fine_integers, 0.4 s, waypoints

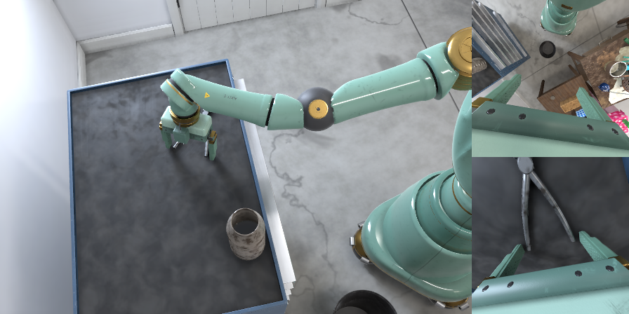R 434 -709 974, 18 5 -98, -27 96 0, 109. L 411 -27 1350, 0 0 -100, 0 100 0, 110. Camera 764 -282 1946, -34 -29 -89, -55 83 -6
43391,-70933,97366,-4037,29324,357,10925,41060,-2675,134955,13,-31408,11,11000

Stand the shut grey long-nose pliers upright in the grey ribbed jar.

43382,-70942,97115,-4069,29353,226,3479,41080,-2756,134933,10,-31409,6,11000
